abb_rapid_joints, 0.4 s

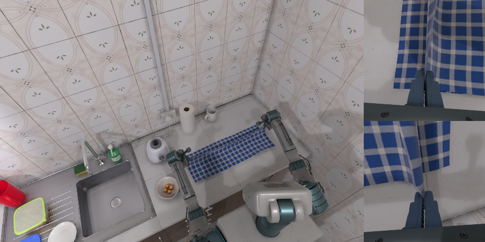R joints 28 36 75 24 -87 -98, 649 -593 954, 28 -20 -94, 96 0 29, 2. L joints 27 -11 85 21 -99 -84, 651 37 953, 17 -53 -83, -98 1 -20, 2. Torso joints 857. Camera -10 277 2236, 60 -20 -77, -41 -91 -8
T_ROB_R: MoveAbsJ [27.7,36.2,75.0,23.7,-86.9,-98.1], vmax, fine, tool0;
T_ROB_R: g_MoveTo 2.0;
T_ROB_L: MoveAbsJ [27.4,-11.5,85.0,21.0,-98.7,-83.8], vmax, fine, tool0;
T_ROB_L: g_MoveTo 2.0;
Set_torso [857.0];

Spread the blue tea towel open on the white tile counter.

T_ROB_R: MoveAbsJ [36.2,31.6,58.7,21.2,-82.9,-104.9], vmax, fine, tool0;
T_ROB_R: g_MoveTo 3.3;
T_ROB_L: MoveAbsJ [34.5,-11.8,69.7,14.6,-95.9,-82.7], vmax, fine, tool0;
T_ROB_L: g_MoveTo 0.0;
